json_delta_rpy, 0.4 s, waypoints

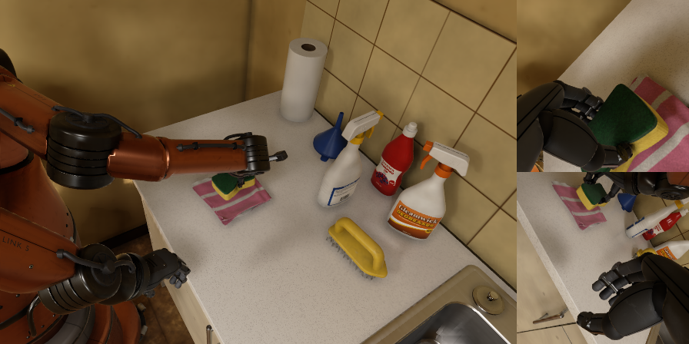R 449 -30 142, 0 0 -100, 47 88 0, 27, tips 13 19 105, 18 59 105, 3 59 105, -11 59 102. L 491 313 66, 8 9 -99, 73 -68 -1, 41, tips 14 -14 104, 17 -68 105, 3 -68 105, -11 -68 102. Camera 631 -305 768, -9 68 -73, 97 22 8

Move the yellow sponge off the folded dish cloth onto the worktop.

{"right": {"position": {"x": 0.2, "y": 0.2, "z": -0.1}, "grip": 0.34, "thumb": {"thumb_x": -0.3, "thumb_y": -0.5, "thumb_z": -0.3}, "index": {"index_x": 0.0, "index_y": 0.7, "index_z": -0.4}, "middle": {"middle_x": -0.1, "middle_y": 0.7, "middle_z": 0.0}, "ring": {"ring_x": -0.4, "ring_y": 0.0, "ring_z": -0.3}}, "left": {"position": {"x": -2.0, "y": 3.7, "z": 0.9}, "grip": 0.34, "thumb": {"thumb_x": -0.9, "thumb_y": -2.5, "thumb_z": 0.0}, "index": {"index_x": 0.0, "index_y": 3.2, "index_z": -0.2}, "middle": {"middle_x": 0.0, "middle_y": 3.9, "middle_z": -0.4}, "ring": {"ring_x": 0.0, "ring_y": 7.1, "ring_z": 0.0}}}
